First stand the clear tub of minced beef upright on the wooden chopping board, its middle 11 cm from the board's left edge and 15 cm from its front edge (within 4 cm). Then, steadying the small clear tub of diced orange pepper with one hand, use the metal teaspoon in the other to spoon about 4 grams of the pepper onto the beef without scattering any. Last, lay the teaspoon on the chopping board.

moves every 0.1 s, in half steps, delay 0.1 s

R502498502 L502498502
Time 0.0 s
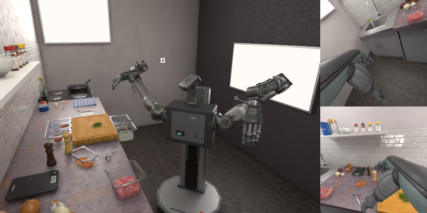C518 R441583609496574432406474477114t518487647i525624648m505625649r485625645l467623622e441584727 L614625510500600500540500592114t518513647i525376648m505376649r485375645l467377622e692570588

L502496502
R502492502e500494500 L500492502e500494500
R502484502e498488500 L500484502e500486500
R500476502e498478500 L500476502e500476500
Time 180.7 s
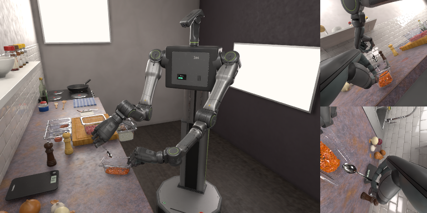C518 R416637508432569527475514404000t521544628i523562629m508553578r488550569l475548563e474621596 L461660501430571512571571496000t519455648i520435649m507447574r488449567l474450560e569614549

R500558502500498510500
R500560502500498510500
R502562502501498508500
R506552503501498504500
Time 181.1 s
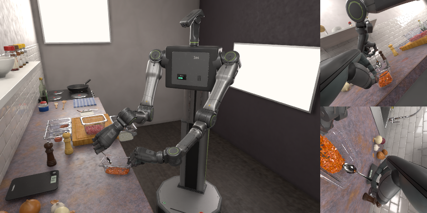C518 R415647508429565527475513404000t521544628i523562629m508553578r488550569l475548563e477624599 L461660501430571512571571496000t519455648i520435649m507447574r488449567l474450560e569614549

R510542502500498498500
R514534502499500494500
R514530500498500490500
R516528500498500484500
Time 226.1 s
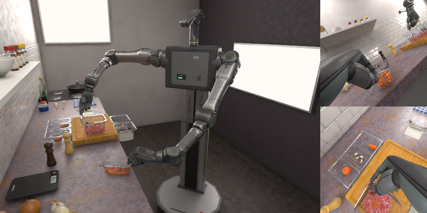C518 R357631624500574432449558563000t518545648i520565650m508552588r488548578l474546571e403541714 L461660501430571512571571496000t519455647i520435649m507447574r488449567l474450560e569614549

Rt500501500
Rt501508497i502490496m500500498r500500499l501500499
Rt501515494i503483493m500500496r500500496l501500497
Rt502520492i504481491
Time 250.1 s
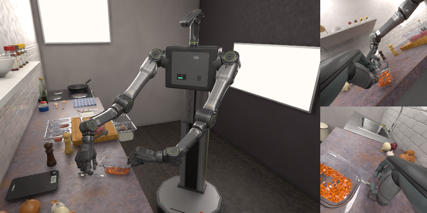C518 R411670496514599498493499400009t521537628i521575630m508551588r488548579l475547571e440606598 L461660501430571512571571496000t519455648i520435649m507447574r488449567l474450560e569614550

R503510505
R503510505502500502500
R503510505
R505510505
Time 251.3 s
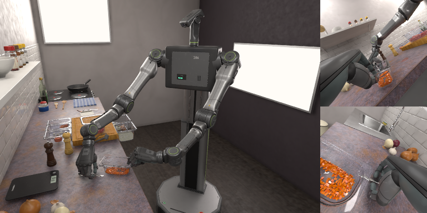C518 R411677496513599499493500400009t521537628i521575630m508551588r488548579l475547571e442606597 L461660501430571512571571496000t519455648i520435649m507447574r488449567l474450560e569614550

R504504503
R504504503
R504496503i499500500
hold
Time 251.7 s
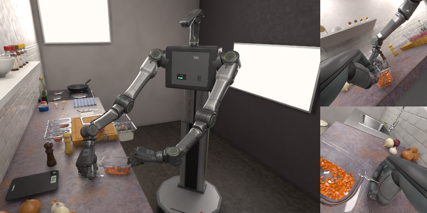C518 R411677496513599499493500400008t521537627i521575629m508551588r488548579l475547571e442606596 L461660501430571512571571496000t519455648i520435649m507447574r488449567l474450560e569614549

Rt500499501
hold
Ri500501501
hold
Ri500500501
Rt500503500i500496500
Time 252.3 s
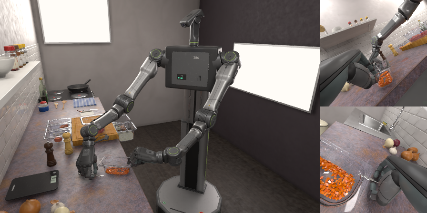C518 R411677496513599499493500400009t521536628i521575630m508551588r488548579l475547571e442606597 L461660501430571512571571496000t519455648i520435649m507447574r488449567l474450560e569614549

Rt500505500i501495500
Ri501495500
R504498503i501495500
Rt500502500i500495500
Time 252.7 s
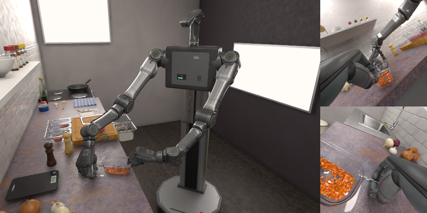C518 R411677496513599499493500400001t521541628i522569630m508551588r488548579l475547571e442606597 L461660501430571512571571496000t519455648i520435649m507447574r488449567l474450560e569614549

Rt500502500i500495500
Rt500503500i500495500
Rt500504500i501495500
Rt500500499i500499499
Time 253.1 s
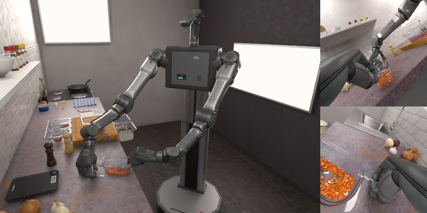C518 R411677496513599499493500400000t521543628i522564630m508551588r488548579l475547571e442606596 L461660501430571512571571496000t519455648i520435649m507447574r488449567l474450560e569614549

Rt500502498i500498498m500500497r500501497l500500498
Rt500503498m500500496r500500496l500500497
Rt500504499i500497499
Rm500500496r500500497l501501497
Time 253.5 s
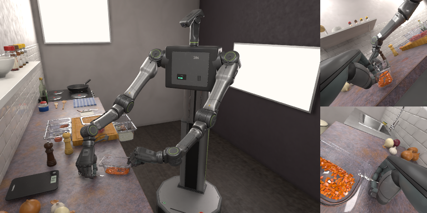C518 R411677496513599499493500400000t521543627i522564629m508551585r489548575l475547568e442606596 L461660501430571512571571496000t519455648i520435649m507447574r488449567l474450560e569614549

Rm500500496r500500497l501501497
R506496503m500500496r500500497
R503488505m500500496r500500497l500500497
R503480505
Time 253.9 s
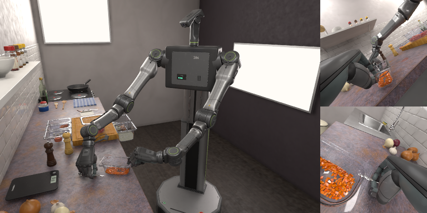C518 R411677497513599499493500400000t521544628i522564630m508552580r489548571l475548564e442606597 L461660501430571512571571496000t519455648i520435649m507447574r488449567l474450560e569614549

R501472504i501496498m500501497r499501498l500501498
R499470504
R497470506
R493472509500500498500t501504499r500502499
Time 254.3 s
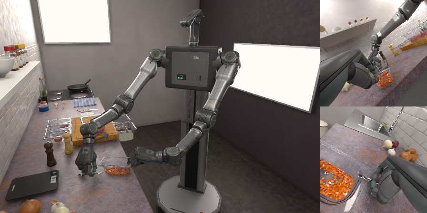C518 R411673497513599499493500400000t521544628i523563629m508552577r488549570l475549563e441607598 L461660501430571512571571496000t519455648i520435649m507447574r488449567l474450560e569614550

R481474517t500503499
R468474525t500502499i500498499m500500502r500501500l500500501
R457476532i500499500r500500502
R452478535m500500503l500499502
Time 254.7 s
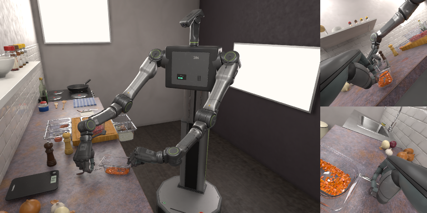C518 R406670500514599499493500400000t521545628i523563629m508552578r488550570l474549563e437606601 L461660501430571512571571496000t519455648i520435649m507447574r488449567l474450560e569614549

R452482537r500499502
R455482540500498500500i500498499
R472486550500486500500m499500501
R491490557500474500500
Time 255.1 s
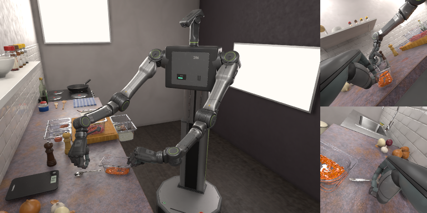C518 R398667506514599499494500400000t521546627i523562629m508552580r488549572l474548565e432605605 L461660501430571512571571496000t519455648i520435649m507447574r488449567l474450560e569614549

R511500492500502500500t500501500
hold
Ri500498500
hold
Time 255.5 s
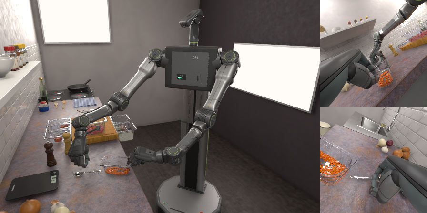C518 R399668505514599500494500400000t521546627i523562629m507552580r488549572l474548565e433604604 L461660501430571512571571496000t519455648i520435649m507447574r488449567l474450560e569614549

R506496499t500501500 L504496503
R506496503500498502500i500499499
R512496502499492504500t500498500i499504500m500500503r500500502l501500502
R520498499499482506500t500493501i499511500m500500506r500501504l501499505
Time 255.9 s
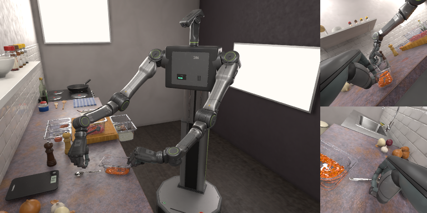C518 R399668505514599500495500400000t521546627i522562629m507552581r488549572l474548565e433605604 L461660501430571512571571496000t519455648i520435649m507447574r488449567l474450560e569614549

R531498497499472508500t500491500i498513500m500500506r500500504 L506496503
R535500495499464508500t500493500m500499504l500499503
R537500498498462510500m500500502r500500502l500500502
R537500498498462510500i500501500r500499502
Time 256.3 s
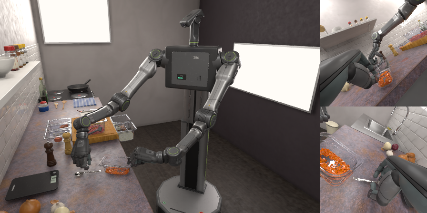C518 R404668504508600501515500401009t520537628i521575629m507552588r488549577l475547570e434604602 L461660501430571512571571496000t519455648i520435649m507447574r488449567l474450560e569614549

R535504499499468508500m500500501
R531506497499474506500r500499501
R525512498
R519512497
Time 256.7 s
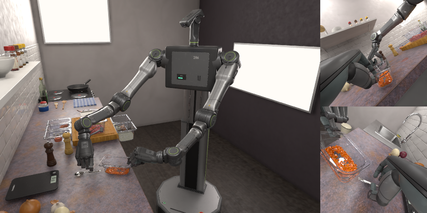C518 R408670503505600501528500404009t520536628i521575630m507551588r488548578l475547571e436604599 L461660501430571512571571496000t519455648i520435649m507447574r488449567l474450560e569614549

hold
hold
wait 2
R504498503
R503502505
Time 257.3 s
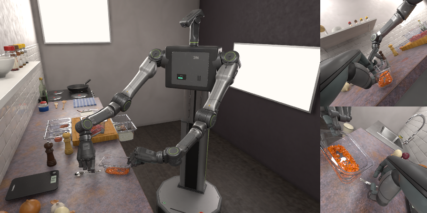C518 R409671503505600501528500404009t520536628i521575630m507551588r488548578l475547571e437604599 L461660501430571512571571496000t519455648i520435649m507447574r488449567l474450560e569614550

R503506505
R503510505
R503510505500498500500
R503510505
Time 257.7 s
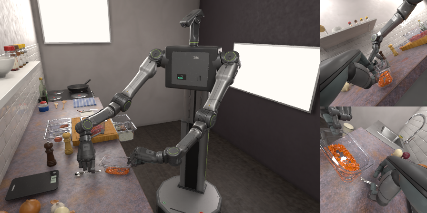C518 R409673503505600501528500404009t520536628i521575630m507551588r488548578l475547571e437603598 L461660501430571512571571496000t519455648i520435649m507447574r488449567l474450560e569614549

R503510505
R503510505
R504508503
R504508503
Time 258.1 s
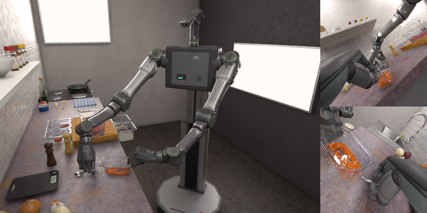C518 R409675503505600501529500404009t520536628i521575630m507551588r488548578l475547571e437603597 L461660501430571512571571496000t519455648i520435649m507447574r488449567l474450560e569614549

R504506503
R503506505
R504504503
R506504503
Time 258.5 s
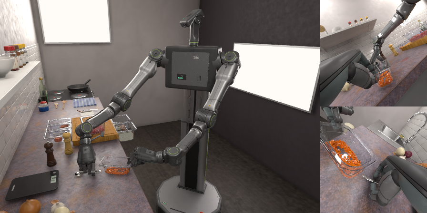C518 R409677503505600501529500404009t520536628i521575630m507551588r488548578l475547571e437602597 L461660501430571512571571496000t519455648i520435649m507447574r488449567l474450560e569614549

R506504503
R506506503
R506496503
Rt500500501i499501501
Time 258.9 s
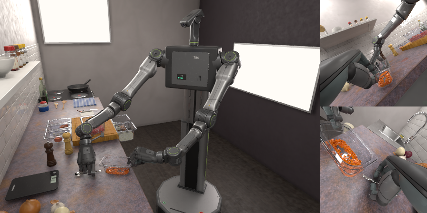C518 R409677503505600501529500404008t520537627i521575629m507551588r488548578l475547571e437601596 L461660501430571512571571496000t519455648i520435649m507447574r488449567l474450560e569614549

hold
Ri499501502
R503496505
hold
Rt500502500i500498500
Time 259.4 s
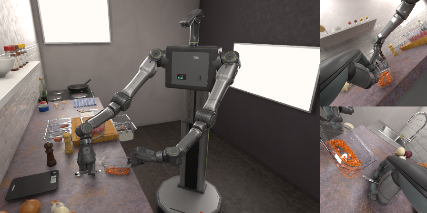C518 R409677503505600501529500404009t520537628i521575630m507551588r488548578l475547571e437602596 L461660501430571512571571496000t519455648i520435649m507447574r488449567l474450560e569614549

Rt500505500i500495500
Ri501495500
R506498503i500495500
Rt500502500i500495500
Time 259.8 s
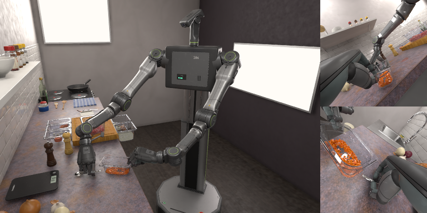C518 R409677503505600501529500404002t521541628i522570630m507551588r488548578l475547571e437602596 L461660501430571512571571496000t519455648i520435649m507447574r488449567l474450560e569614549

Rt500502500i500495500
Rt500503500i500495500
Rt500504500i500495500
Rt500499500i500499500
R503498505t500501499i500498499m500500499r500500499l500500499
